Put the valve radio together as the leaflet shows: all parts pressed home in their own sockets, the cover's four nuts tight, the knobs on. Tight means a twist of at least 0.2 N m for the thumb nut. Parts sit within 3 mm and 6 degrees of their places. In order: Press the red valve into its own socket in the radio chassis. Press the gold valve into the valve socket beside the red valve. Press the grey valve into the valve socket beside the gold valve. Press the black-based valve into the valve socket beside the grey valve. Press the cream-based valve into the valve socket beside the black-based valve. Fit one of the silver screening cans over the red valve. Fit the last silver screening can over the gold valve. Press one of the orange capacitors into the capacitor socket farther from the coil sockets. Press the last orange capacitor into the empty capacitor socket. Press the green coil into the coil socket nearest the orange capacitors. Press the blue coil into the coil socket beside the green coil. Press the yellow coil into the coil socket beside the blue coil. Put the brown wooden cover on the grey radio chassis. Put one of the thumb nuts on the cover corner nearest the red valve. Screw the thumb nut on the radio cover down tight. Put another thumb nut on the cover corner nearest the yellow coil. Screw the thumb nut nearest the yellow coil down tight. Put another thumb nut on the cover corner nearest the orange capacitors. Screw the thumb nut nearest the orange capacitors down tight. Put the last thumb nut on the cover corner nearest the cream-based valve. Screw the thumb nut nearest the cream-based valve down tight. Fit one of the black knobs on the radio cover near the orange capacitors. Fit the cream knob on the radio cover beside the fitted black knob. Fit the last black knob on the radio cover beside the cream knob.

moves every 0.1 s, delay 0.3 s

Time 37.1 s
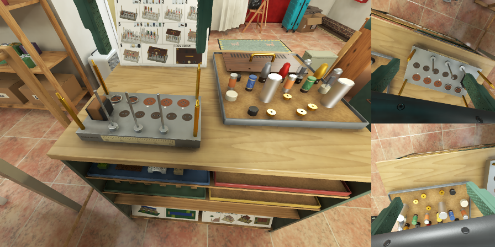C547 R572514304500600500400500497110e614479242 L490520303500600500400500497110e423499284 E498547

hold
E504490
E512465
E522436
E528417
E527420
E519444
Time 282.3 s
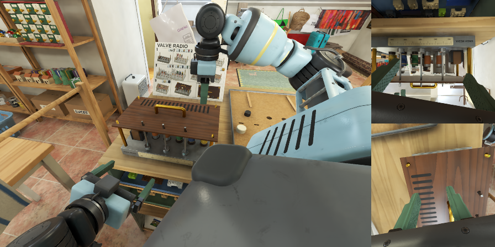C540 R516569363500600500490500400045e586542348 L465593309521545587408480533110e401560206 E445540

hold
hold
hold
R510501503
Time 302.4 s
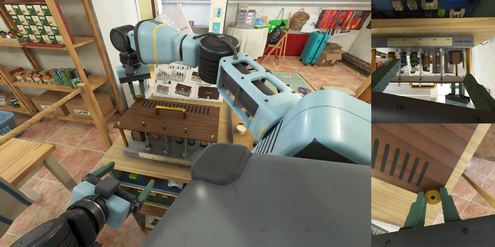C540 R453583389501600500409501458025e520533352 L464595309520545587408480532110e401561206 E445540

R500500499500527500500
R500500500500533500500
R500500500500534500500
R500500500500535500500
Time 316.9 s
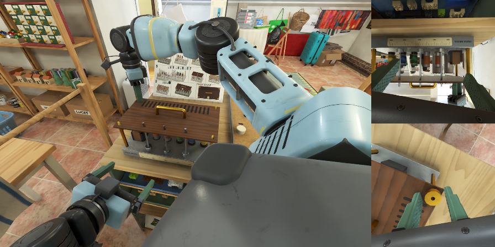C540 R453583388501600499453501588039e519525350 L464595309520545587408480532110e401561206 E445540

R500500500500469500500
R500500500500468500500
R500500500500468500500
R500500500500469500500
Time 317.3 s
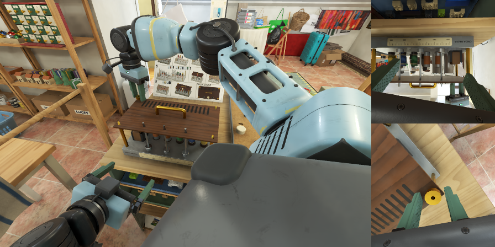C540 R453583388501600500418501558039e520526350 L464595309520545587408480532110e401561206 E445540

R499500500500469500500
R499500500500469500500
R500500500500469500500
R500500499500469500500
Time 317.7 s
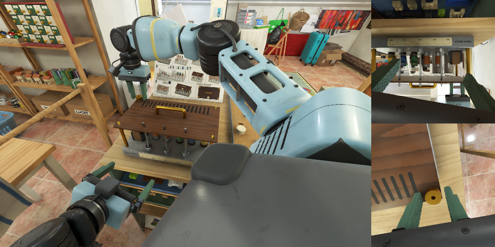C540 R453583388501600500401501514039e520526350 L464595309520545587408480532110e401561206 E445540

R500500499500469500500
R500500500500469500500
R500500501500469500500
R500500501500469500500
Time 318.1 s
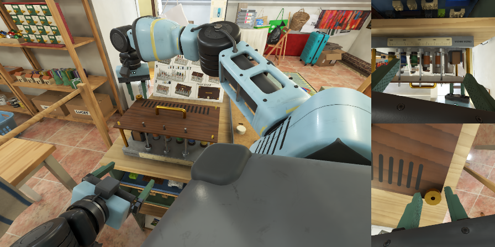C540 R453583388500600500405500468039e520527351 L464595309520545587408480532110e401561206 E445540

R500500500500469500500
R500500500500469500500
R500500500500469500500
R501500500500469499500
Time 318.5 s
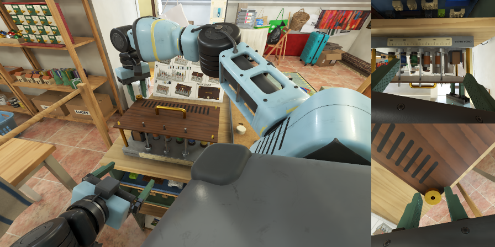C540 R453583388500600501429500429039e520527351 L464595309520545587408480532110e401561206 E445540

R501501500500469499500
R500501500500469500500
R500500501500469501500
R499499500500476500500
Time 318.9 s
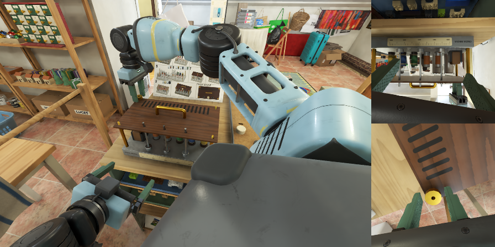C540 R453583388500600501469501405039e521528351 L464595309520545587408480532110e401561206 E445540

R499500500500488500500
hold
R500500500
hold
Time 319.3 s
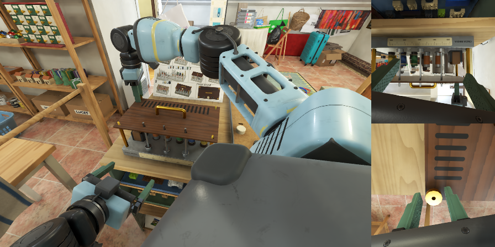C540 R453583389500600500507500400039e521528351 L464595309520545587408480532110e401561206 E445540

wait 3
R500500499500500500497
hold
R500500500500500500497
hold
R500500500500500500497
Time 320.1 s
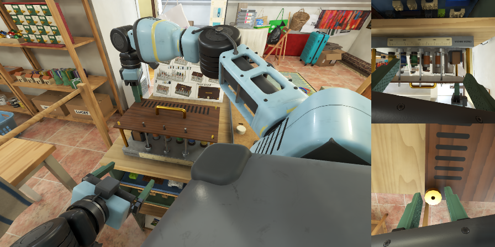C540 R453583388500600500508500400036e521528351 L464595309520545587408480532110e401561206 E445540

hold
R500500500500500500497
hold
R500500500500500500497
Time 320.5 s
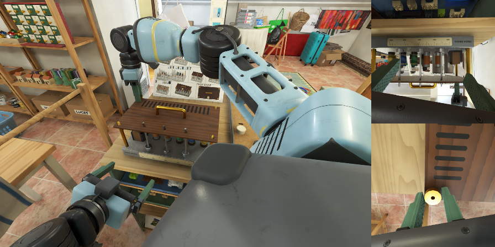C540 R453583388500600500508501400030e521528351 L464595309520545587408480532110e401561206 E445540

hold
R500500500500500500497
hold
hold
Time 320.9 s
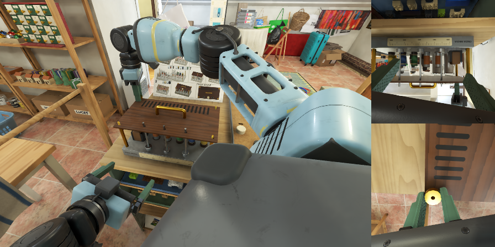C540 R453583388500600501508501400025e521528351 L464595309520545587408480532110e401561206 E445540

hold
R500500500500500500497
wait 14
R500500500500509500500
R500500500500525500500
R500500500500536500500
R500500500500539500500
R500500500500540500500
R500500500500541500500
